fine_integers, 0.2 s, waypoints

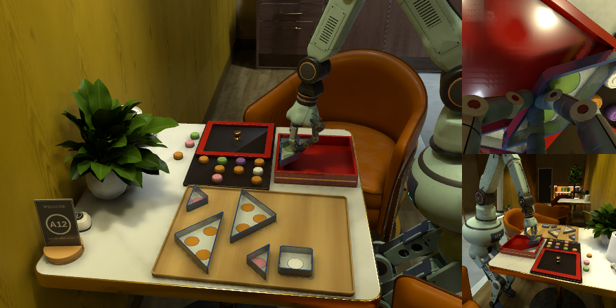R 382 -18 820, 15 4 -99, 97 17 15, 1, tips 0 -15 144, 5 -1 145, -5 -1 145. Base. Camera 184 1243 1538, 26 -82 -50, -96 -29 -2
38161,-1785,82018,19668,23334,1944,64,0,-1481,14379,496,-129,14491,-481,-147,14482,0,0,0

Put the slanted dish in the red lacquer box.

38254,-1728,81170,19738,23396,1823,1858,0,105,13484,-2182,-1204,12357,2221,-1225,12370,11,-1,-2
